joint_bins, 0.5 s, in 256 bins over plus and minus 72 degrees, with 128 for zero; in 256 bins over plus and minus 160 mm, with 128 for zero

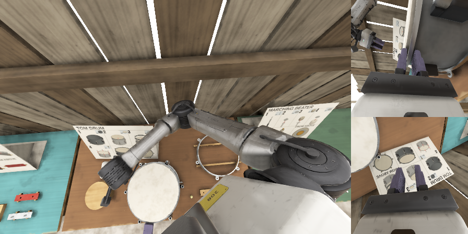R joints 54 -2 -83 109 -144 93 -45, 353 174 305, 31 30 -90, 52 74 42, 26. L joints 1 61 -108 109 59 74 42, 70 225 155, 75 -66 -3, -2 2 -100, 15. Torso joints 759. Base. Head -37 68. Camera 205 -35 863, 30 -23 -93, -61 -79 0

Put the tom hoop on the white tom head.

128 128 128 128 128 128 128 69 140 144 123 126 108 118 149 72 128 128 128 128 128 128
